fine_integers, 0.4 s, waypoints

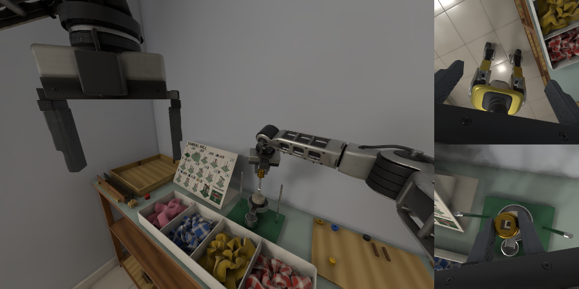R 615 -378 1089, 43 -25 -87, -51 -86 0, 30. L 340 31 1315, 0 0 -100, 0 -100 0, 110. Base. Camera 129 -28 1389, 91 -28 -30, -29 -96 0
61507,-37811,108937,28141,-7669,7469,3015,34033,3112,131531,-31415,2,1,11000,0,0,0

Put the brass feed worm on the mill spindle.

61437,-37847,103860,28132,-7681,7465,0,34010,3122,131538,-31415,2,-2,11000,-25,1,4
